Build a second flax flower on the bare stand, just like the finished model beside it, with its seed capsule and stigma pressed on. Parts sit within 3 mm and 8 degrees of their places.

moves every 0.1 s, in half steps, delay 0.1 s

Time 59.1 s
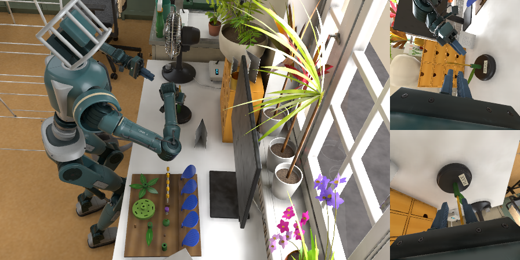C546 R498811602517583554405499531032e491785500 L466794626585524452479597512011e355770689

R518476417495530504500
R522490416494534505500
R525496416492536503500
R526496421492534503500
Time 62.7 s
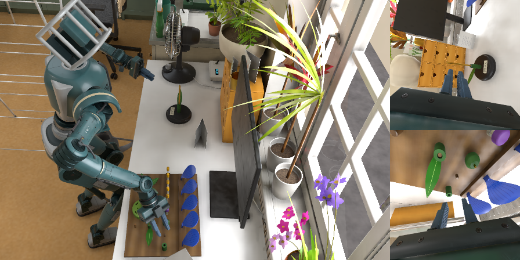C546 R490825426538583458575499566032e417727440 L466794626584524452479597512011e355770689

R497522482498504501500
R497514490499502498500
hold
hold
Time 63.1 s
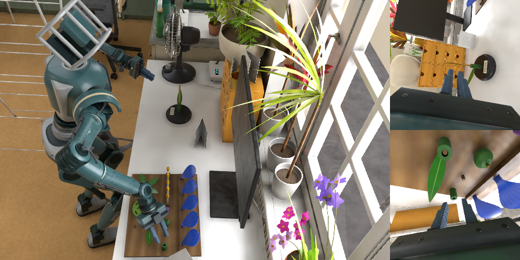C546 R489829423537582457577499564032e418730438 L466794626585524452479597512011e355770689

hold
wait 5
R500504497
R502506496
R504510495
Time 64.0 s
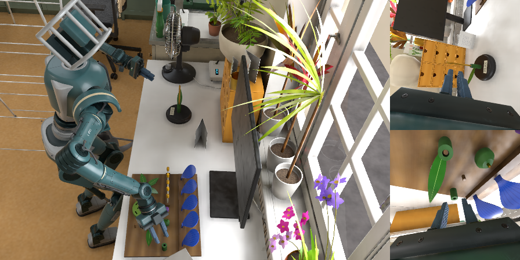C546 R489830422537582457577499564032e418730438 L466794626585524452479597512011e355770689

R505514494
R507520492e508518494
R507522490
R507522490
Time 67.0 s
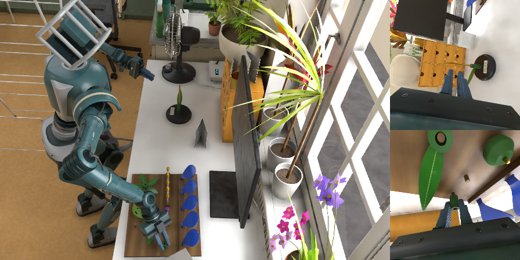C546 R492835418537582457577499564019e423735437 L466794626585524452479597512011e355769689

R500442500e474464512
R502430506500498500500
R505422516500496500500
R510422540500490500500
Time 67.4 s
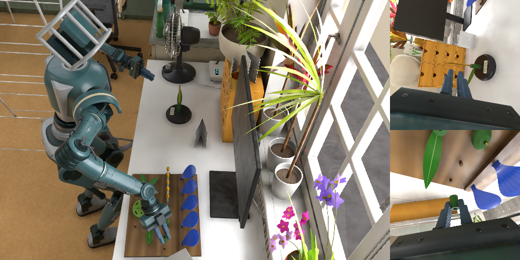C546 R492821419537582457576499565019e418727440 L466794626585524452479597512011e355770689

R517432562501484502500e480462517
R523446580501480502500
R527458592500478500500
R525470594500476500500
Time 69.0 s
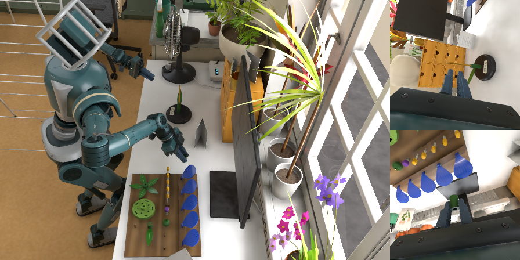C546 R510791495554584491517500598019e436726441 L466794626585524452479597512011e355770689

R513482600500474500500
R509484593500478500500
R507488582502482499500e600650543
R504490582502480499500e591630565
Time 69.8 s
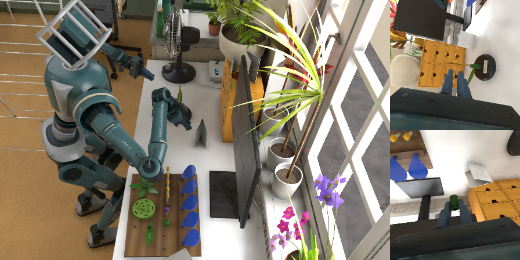C546 R513785536554584511481500598019e477771460 L466794626585524452479597512011e355770689

R488488601502472499500e553486570
R488490601502472499500e547488572
R487492600502472499500e540488570
R487490600502472499500
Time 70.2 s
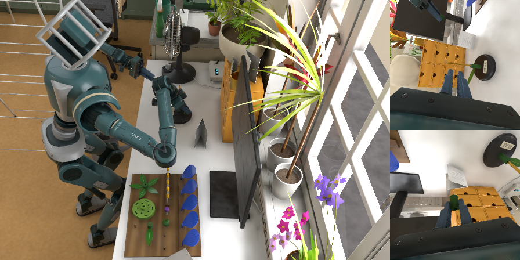C546 R510782559551583521461500592019e489769477 L466794626585524452479597512011e355770689

R481492599502472499500
R479492598502472499500
R479492596502472499500
R481492594503472500500
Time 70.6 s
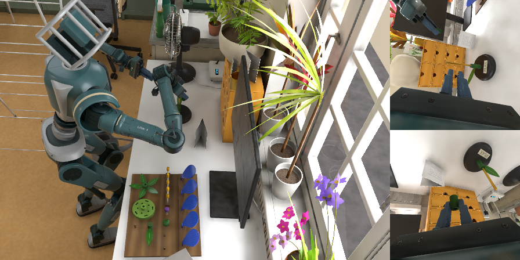C546 R507780581546583532443500582019e496768495 L466794626585524452479597512011e355770689

R485492596503472500500
R488492594502472499500
R488494591502474499500
R489500583502476499500
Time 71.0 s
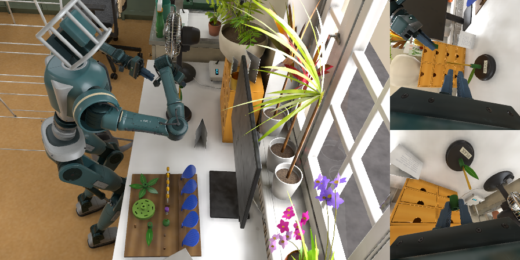C546 R504779599539583541428500570019e498767511 L466794626585524452479597512011e355770689

R490512567502480499500
R493522548502486499500e494516529
R497532522
R499532506501498502500
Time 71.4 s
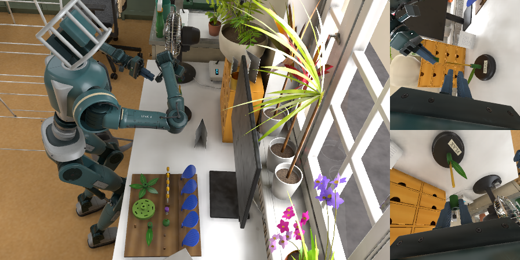C546 R501782615533582547418500558019e498767522 L466794626585524452479597512011e355770689

R500524500
R500516500
hold
hold
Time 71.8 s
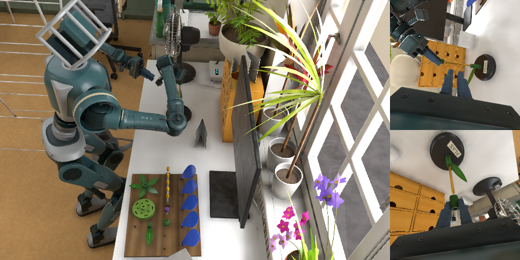C546 R501787615532582547418499557019e497771521 L466794626585524452479597512011e355770689

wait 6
R500502500
R501506502
R501510502
R500510503
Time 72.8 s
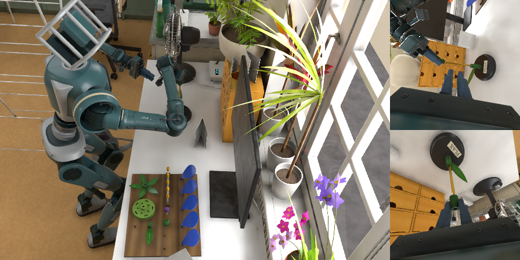C546 R502787615532582547418499557019e497771521 L466794626585524452479597512011e355770689

R498510501
hold
hold
R500500500
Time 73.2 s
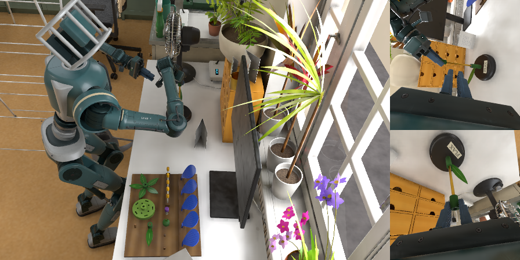C546 R501789616532582547418499557019e497772521 L466794626585524452479597512011e355770689

R498502501
R498504501
R500504500
hold
R500502500
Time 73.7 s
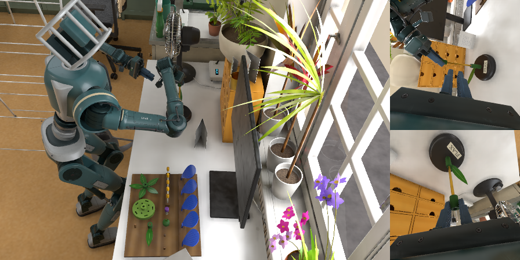C546 R501790616532582547418499557019e497772521 L466794626585524452479597512011e355770689

R500504500
R500504500
R500504500
R498504501
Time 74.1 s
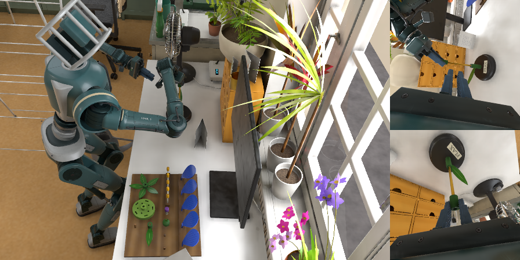C546 R501791616532582547418499557019e497772520 L466794626585524452479597512011e355770689

R500508500
R500510500
R500510500
R500508500
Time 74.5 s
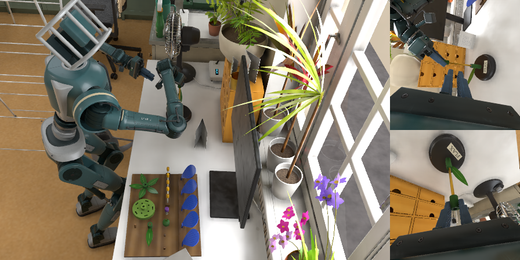C546 R501792616532582547418499557019e496773520 L466794626585524452479597512011e355770689

R500510500
R500510500
hold
hold
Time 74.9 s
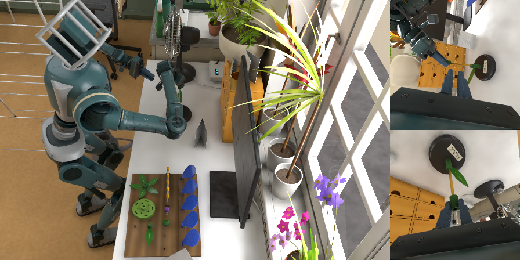C546 R501794616532582547418499557019e496774520 L466794626585524452479597512011e355770689

R500502500
R500506500
R502512499
R500516497
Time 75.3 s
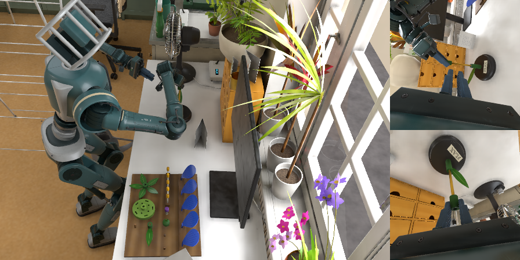C546 R501795616532582547418499557019e496775520 L466794626585524452479597512011e355770689

R500520497
R500524500
R500530500
R501532502
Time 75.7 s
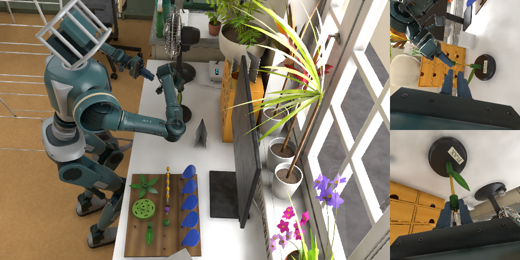C546 R501800616532582547418499557019e496777519 L466794626585524452479597512011e355770689

R501534502e493522498
R500534500
R500532500
R500534500
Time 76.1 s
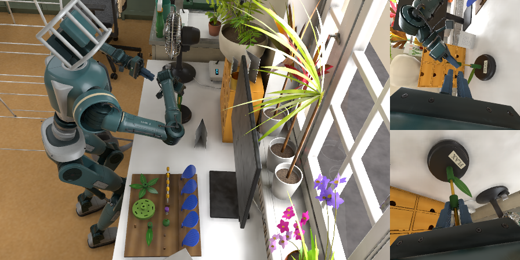C546 R501807616532582547418499557019e494781518 L466794626585524452479597512011e355770689

R500534500
R500534500
R500530500
R499526498
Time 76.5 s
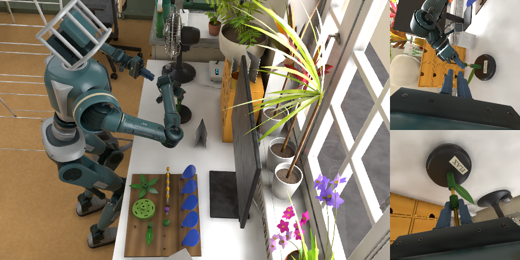C546 R501815616532582547418499557019e493784517 L466794626585524452479597512011e355770689

R499522498
R500518497
R502514499
R502510499
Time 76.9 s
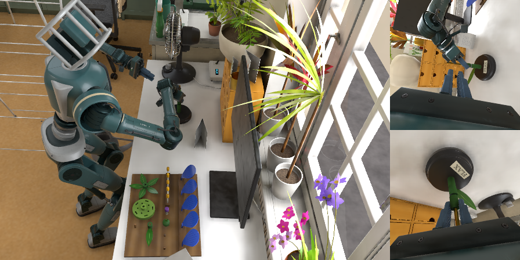C546 R501819616532582547418499557019e492786516 L466794626585524452479597512011e355770689

hold
hold
hold
R502500499500500500515
R502500499500500500513
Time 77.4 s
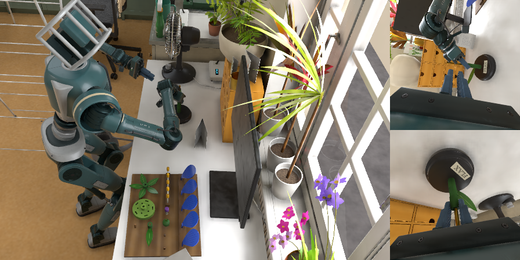C546 R501820616532582547418499557019e492786516 L466794626585524452479597512011e355770689

hold
hold
hold
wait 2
R496496498
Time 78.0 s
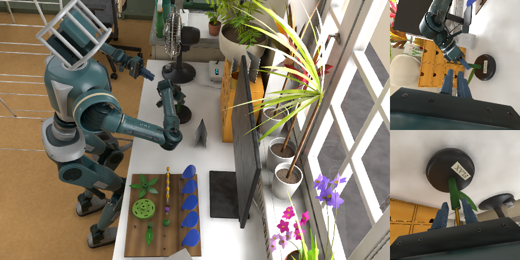C546 R502820616532582547418499557032e492786515 L466794626585524452479597512011e355770689

R494488495
R492478486
R490468480
R485458476
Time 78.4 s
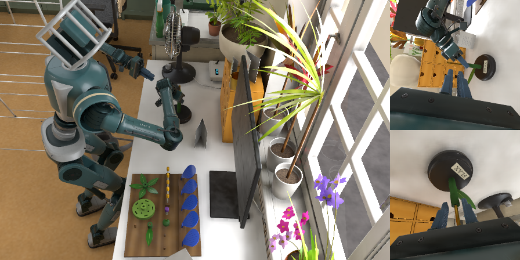C546 R500817613532582547418499557032e493785514 L466794626585524452479597512011e355770689

R481452472500502500500e505486486
R480446457498506501500
R486444441497510502500
R495456424494520505500
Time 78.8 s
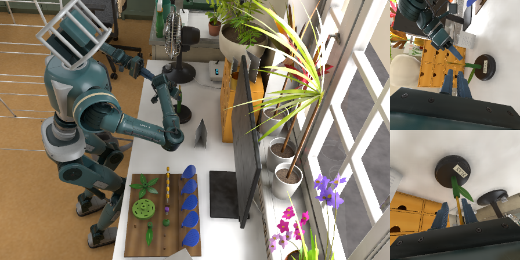C546 R496806605533582546420499560032e494782510 L466794626585524452479597512011e355769689

R504470412492528506500
R511482412490532507500
R515492414492534509500
R515500414492534509500e490496450
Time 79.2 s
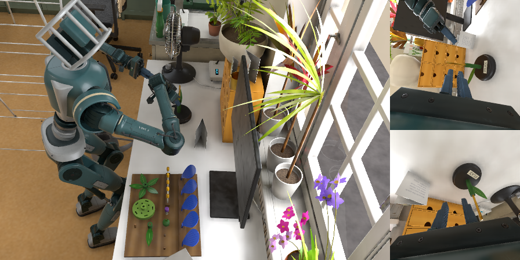C546 R497799587538586534434499575032e495777500 L466794626585524452479597512011e355770689

R513504413493534510500
R513504413493534510500
R514502412493534510500
R514500412494534509500
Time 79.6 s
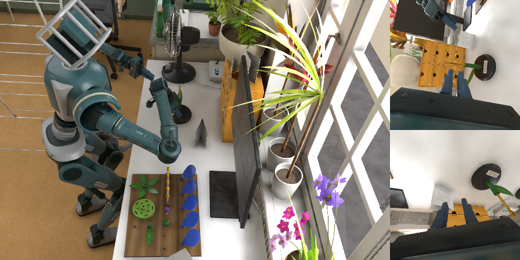C546 R500800567538590520455499589032e492775488 L466794626585524452479597512011e355769689

R511500414496534511500
R507500415496534511500
R504502415497534510500
R503504418497534510500
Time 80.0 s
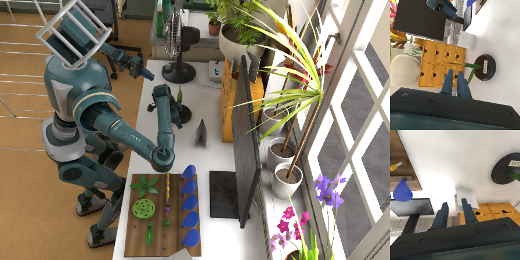C546 R502800551535593509477499597032e487772474 L466794626584524452479597512011e355769689

R502504416497534510500
R498504417500534510500
R493504420500534510500
R493504423499534508500
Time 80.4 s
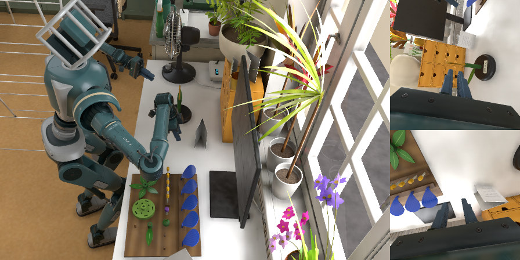C546 R502801530528596499506499600032e477766460 L466794626584524452479597512011e355769689

R494506425500534507500
R491508424503534508500
R487510422503534508500
R482510426500534507500
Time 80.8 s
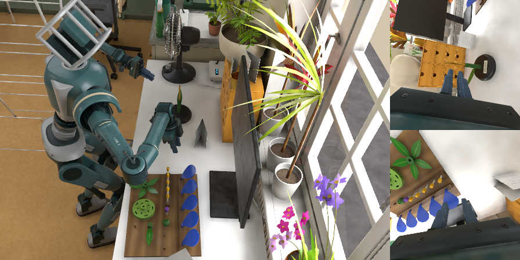C546 R500802513522597494532499595032e464756448 L466794626585524452479597512011e355769689

R481510427502534506500
R481510427503534508500
R479512426503534508500
R479512428504534505500
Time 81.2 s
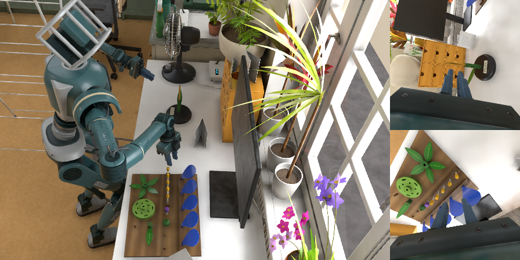C546 R495805496514599491555500583032e449742440 L466794626585524452479597512011e355769689

R478510427504534505500
R475512424504536505500e430462497
R474514425505536504500
R472514429505534504500
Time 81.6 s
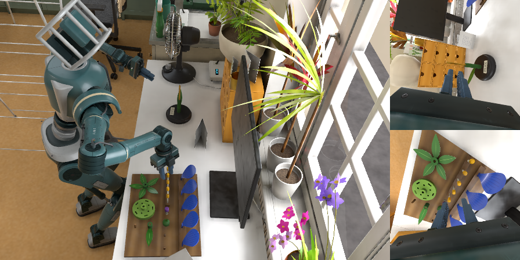C546 R490808480508599491575500566032e433732439 L466794626585524452479597512011e355770689

R473514430504534505500
R475512429504534505500
R475510429504534502500
R475512429506534501500
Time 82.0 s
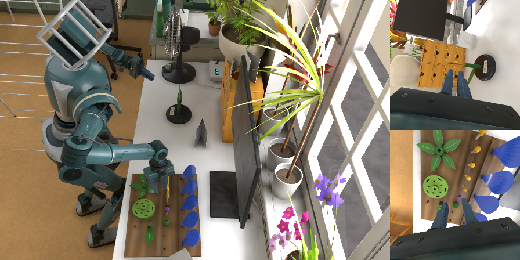C546 R484811464503600493590500544032e422726440 L466794626585524452479597512011e355770689

R475516429506534501500
R477526432505532504500e477504500
R481536442505530504500
R486546458504524502500
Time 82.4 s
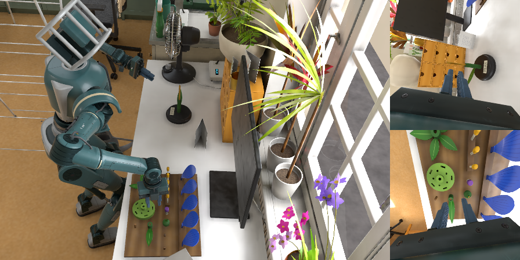C546 R478815449501600497598500520032e414724441 L466794626585524452479597512011e355770689

R488550471503520500500
R492546479503514500500
R494540482502510499500
R496526488502506499500
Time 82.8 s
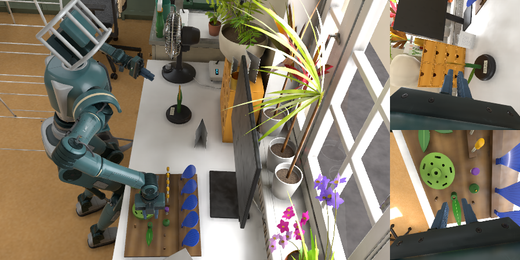C546 R476826443500600500600500506032e416727440 L466794626585524452479597512011e355770689

R498516494
R500508497500502500500
hold
hold
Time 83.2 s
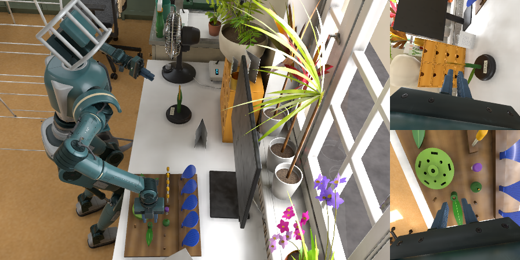C546 R475829442500600501600500503032e417728439 L466794626585524452479597512011e355770689

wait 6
R498504501
R498508501
R498514501
R498518501
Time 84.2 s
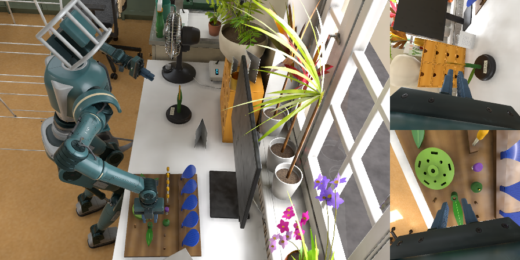C546 R475830442500600501600500503032e417728439 L466794626585524452479597512011e355770689

R498526501
R498532501
R500530500e512516493
R498524501
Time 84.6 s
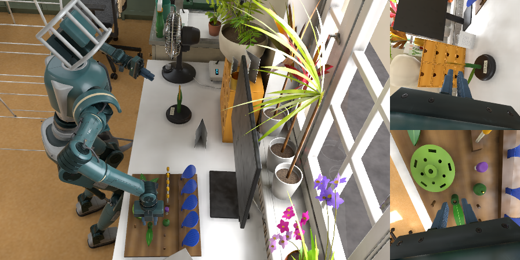C546 R475835442500600501600500503032e420730438 L466794626585524452479597512011e355770689

R497516500
R497510500
hold
hold
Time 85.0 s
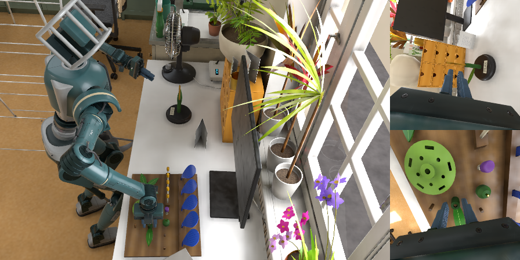C546 R474839442500600501600500503032e422732438 L466794626585524452479597512011e355769689

hold
R500500500500500500494
R503500500
hold
R500500500500500500494
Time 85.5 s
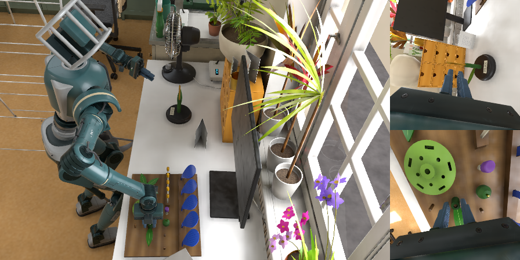C546 R474839442500600501600500503026e422732438 L466794626585524452479597512011e355769689

hold
R500500500500500500494
hold
R500500500500500500494
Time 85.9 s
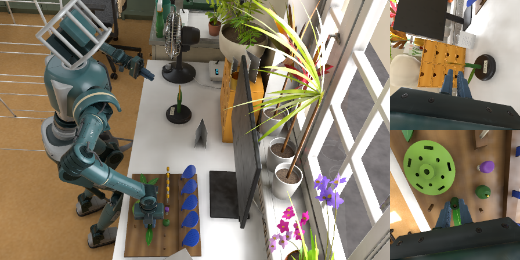C546 R475839442500600501600500503019e422732438 L466794626585524452479597512011e355769689

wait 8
R500492500
R500484500
R500474500
R501464502
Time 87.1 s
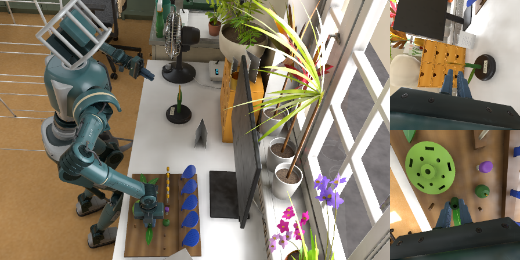C546 R475838442500600501600500503019e421731438 L466794626585524452479597512011e355769689

R500452500
R501442502
R505430506e467482510
R507424520
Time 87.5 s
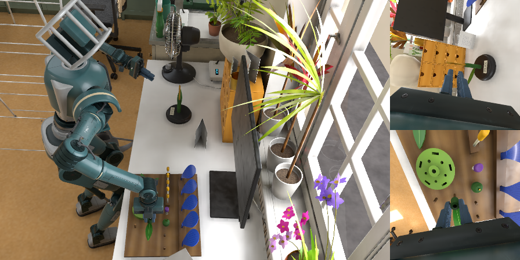C546 R475827442500600500600500503019e416727439 L466794626585524452479597512011e355769689

R510424540
R514432559
R519448576501502502500
R522460586
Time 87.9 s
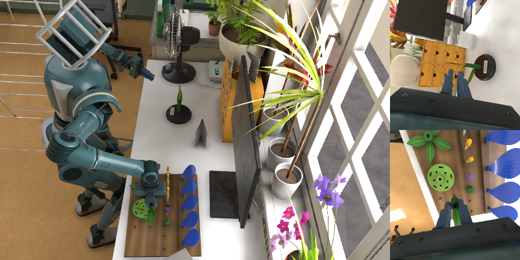C546 R477811450501600500600499504019e411722442 L466794626585524452479597512011e355769689

R526468588500502500500e535506494
R527470587500502500500
R529472588
R529476588502502499500
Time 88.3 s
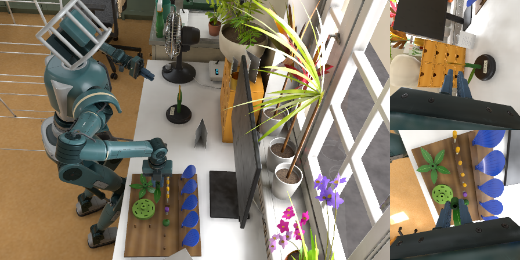C546 R482804467500600500600500502019e419723441 L466794626585524452479597512011e355769689

R528476591
R526476595500502500500
R522476596
R519478593501502502500
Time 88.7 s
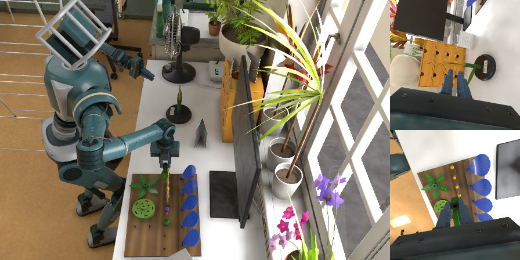C546 R489797489500600500600500501019e435729440 L466794626585524452479597512011e355769689

R517478590
R518480584502502499500
R517482587502504499500e617634563
R517484592e617612587
